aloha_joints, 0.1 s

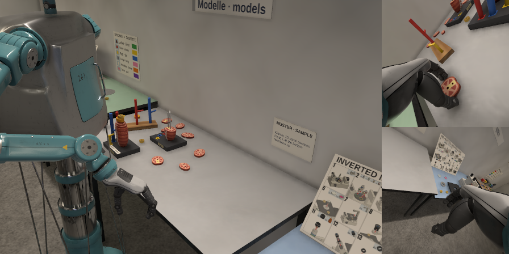R joints -11 71 -18 121 27 -47 51, 367 -370 180, 1 0 -100, 100 0 1, 65, tips 15 7 125, 21 87 126, 4 87 125. L joints -48 1 64 72 99 -52 -94, -94 523 15, 2 0 -100, -94 -34 -2, 63, tips 15 -8 124, 21 -86 126, 4 -86 126. Torso joints 492. Base. Camera 590 -1065 750, -9 91 -41, 99 10 0
[-0.833, 0.015, 1.110, 1.252, 1.720, -0.912, -1.634, 0.66, 0.015, -0.008, 0.124, 0.021, -0.086, 0.126, 0.004, -0.086, 0.126, -0.197, 1.235, -0.314, 2.105, 0.476, -0.814, 0.892, 0.68, 0.015, 0.007, 0.125, 0.021, 0.087, 0.126, 0.004, 0.087, 0.125, 0.492, 0.000, 0.000, 0.000]

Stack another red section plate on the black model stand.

[-0.828, 0.020, 1.111, 1.236, 1.723, -0.913, -1.645, 0.66, 0.015, -0.007, 0.124, 0.021, -0.087, 0.126, 0.004, -0.086, 0.126, -0.198, 1.235, -0.314, 2.107, 0.475, -0.815, 0.893, 0.68, 0.015, 0.007, 0.125, 0.021, 0.087, 0.126, 0.004, 0.087, 0.125, 0.492, 0.000, 0.000, 0.000]
